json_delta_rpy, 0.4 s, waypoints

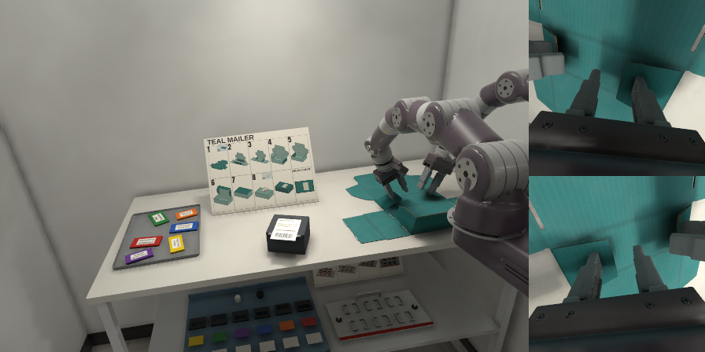R 576 -106 49, 2 42 -91, 6 91 42, 44. L 586 8 49, -3 -42 -91, 5 91 -42, 44. Base. Camera -391 717 659, 89 -19 -41, -25 -96 -9

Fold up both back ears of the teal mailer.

{"right": {"position": {"x": 1.6, "y": 2.4, "z": -11.7}, "rotation": {"roll": 0.1, "pitch": -0.1, "yaw": 0.0}}, "left": {"position": {"x": 0.7, "y": -3.2, "z": -12.5}, "rotation": {"roll": 0.0, "pitch": -0.3, "yaw": 0.0}}, "base": {"forward": -0.1, "left": 0.0, "turn_left": 0.0}}
